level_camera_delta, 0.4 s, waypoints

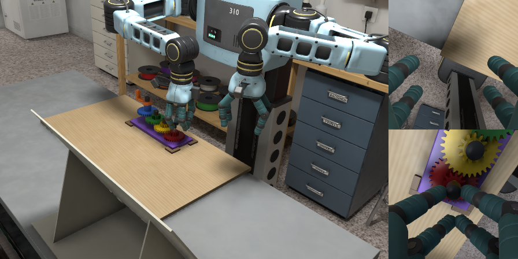R -17 536 988, 0 100 0, 39 0 92, 12, tips 18 -14 131, 19 14 131, -19 8 131, -19 -4 131. L 142 454 860, 0 100 0, -92 0 38, 69, tips 18 43 131, 19 -42 131, -19 -43 131, -19 42 131. Base. Camera 608, 2 49 87, 100 -4 0

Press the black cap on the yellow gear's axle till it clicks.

R500508500500500500488t500503498i500494498m500493497r500506497 L500500500500500500501t500500500i500500500m500500500r500500500 B500500500
